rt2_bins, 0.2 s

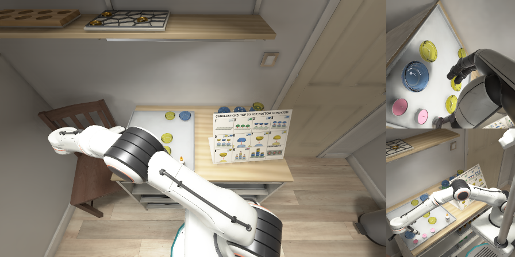R 460 499 121, -9 -48 -87, 99 -17 -1, 97, tips 21 7 177, 34 126 178, 9 126 178, -14 57 94, -30 55 85. Base. Head 0 50. Camera 18 160 828, 64 0 -77, 0 -100 0

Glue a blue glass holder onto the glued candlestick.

0 133 135 127 146 120 109 73 128 128 128 128 128 128 128 128 128 128 128 128 128 128 128 128 128 128 128 128
